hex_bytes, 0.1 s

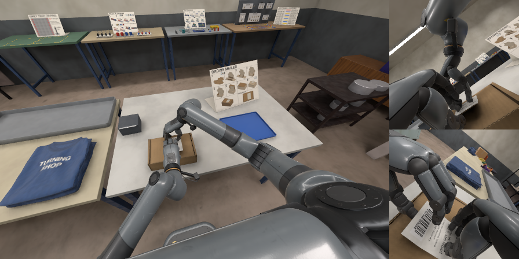R -114 565 424, 0 100 -4, -99 0 -12, 23, tips 17 27 123, 25 67 125, 6 66 124, -14 67 121. L -99 546 354, -12 73 67, 18 68 -71, 31, tips 17 -23 124, 26 -70 124, 6 -70 125, -15 -71 121. Base. Head -14 49. Camera 1460, 0 75 66, 100 0 0

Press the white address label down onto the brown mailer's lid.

800800800800800800B6F80080080080080080080080080080080080080081A7E6800800800AC2800800800800800800800800800800800800800800800800800
